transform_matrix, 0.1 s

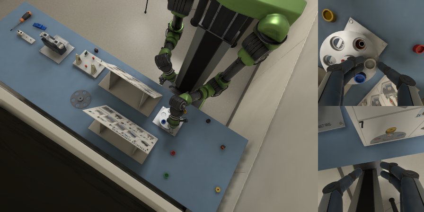R 286 -102 91, 0 0 -100, -9 -100 0, 41, tips 0 -29 146, 12 29 146, -12 29 146. L 518 74 86, 0 0 -100, 88 48 0, 29, tips 0 23 146, 12 -23 147, -12 -24 147. Base. Camera 904 68 1328, -34 -10 -93, -54 84 11
right matrix: 0.996 -0.085 0.002 0.286 -0.085 -0.996 0.000 -0.102 0.002 0.000 -1.000 0.091; gripper: 0.041; thumb: 0.000 -0.029 0.146; index: 0.012 0.029 0.146; middle: -0.012 0.029 0.146
left matrix: -0.483 0.876 -0.001 0.518 0.876 0.483 0.002 0.074 0.002 0.000 -1.000 0.086; gripper: 0.029; thumb: 0.000 0.023 0.146; index: 0.012 -0.023 0.147; middle: -0.012 -0.024 0.147
base: 0.000 0.000 0.000

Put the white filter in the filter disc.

right matrix: 0.996 -0.085 0.002 0.286 -0.085 -0.996 -0.001 -0.102 0.002 0.001 -1.000 0.091; thumb: 0.000 -0.030 0.145; index: 0.012 0.028 0.147; middle: -0.012 0.028 0.147
left matrix: -0.482 0.876 -0.001 0.518 0.876 0.482 0.002 0.074 0.002 0.000 -1.000 0.087; gripper: 0.033; thumb: 0.000 0.025 0.146; index: 0.012 -0.024 0.147; middle: -0.012 -0.025 0.147
